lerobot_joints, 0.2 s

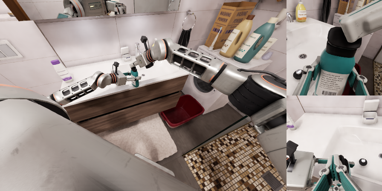R joints 87 -12 -84 59 -106 47 -17, 604 326 1028, 23 77 -59, 96 -28 0, 0. L joints 10 57 -20 117 -146 32 7, 634 319 924, 85 -41 -35, -43 -90 0, 57. Torso joints 280. Head 24 49. Camera 122 31 1364, 60 27 -75, 41 -91 0
{"right_j1.pos": 86.9, "right_j2.pos": -12.1, "right_j3.pos": -84.1, "right_j4.pos": 59.1, "right_j5.pos": -106.1, "right_j6.pos": 46.6, "right_j7.pos": -16.7, "right_grip.pos": 0, "left_j1.pos": 10.5, "left_j2.pos": 56.6, "left_j3.pos": -19.9, "left_j4.pos": 116.5, "left_j5.pos": -146.5, "left_j6.pos": 32.4, "left_j7.pos": 7.2, "left_grip.pos": 40, "t1.pos": 280.4, "pan.pos": 24.1, "tilt.pos": 48.6}

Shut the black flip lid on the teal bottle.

{"right_j1.pos": 85.9, "right_j2.pos": -12.4, "right_j3.pos": -83.2, "right_j4.pos": 55.4, "right_j5.pos": -103.7, "right_j6.pos": 46.9, "right_j7.pos": -21.9, "right_grip.pos": 0, "left_j1.pos": 10.4, "left_j2.pos": 56.7, "left_j3.pos": -20.0, "left_j4.pos": 116.3, "left_j5.pos": -146.3, "left_j6.pos": 32.3, "left_j7.pos": 7.2, "left_grip.pos": 33, "t1.pos": 280.2, "pan.pos": 24.1, "tilt.pos": 48.6}
